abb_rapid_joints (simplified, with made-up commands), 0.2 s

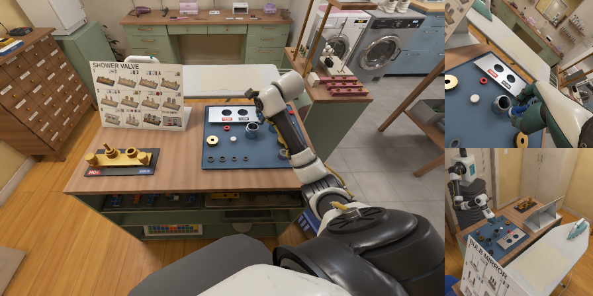R joints 21 34 108 22 -91 25, 503 -417 162, 0 0 -100, 95 -32 0, 17, tips 15 29 124, 24 61 125, 6 62 125, -10 43 56, -22 42 51. Torso joints 405. Base. Head -25 50. Camera 65 -41 642, 57 -27 -77, -42 -91 0
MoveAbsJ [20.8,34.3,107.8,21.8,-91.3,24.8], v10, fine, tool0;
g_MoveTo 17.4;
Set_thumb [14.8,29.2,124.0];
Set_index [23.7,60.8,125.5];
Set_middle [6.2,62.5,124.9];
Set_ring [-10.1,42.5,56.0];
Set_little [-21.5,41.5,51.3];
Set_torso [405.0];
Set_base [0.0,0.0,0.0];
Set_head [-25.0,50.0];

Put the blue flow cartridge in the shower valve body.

MoveAbsJ [21.0,34.2,107.8,21.8,-91.4,24.7], v400, fine, tool0;
g_MoveTo 2.8;
Set_thumb [16.0,41.9,120.6];
Set_index [23.0,53.8,123.3];
Set_middle [6.0,56.5,122.7];
Set_ring [-10.6,42.2,56.3];
Set_little [-21.1,41.5,51.3];
Set_base [1.9,15.6,5.1];
Set_head [-24.9,50.0];
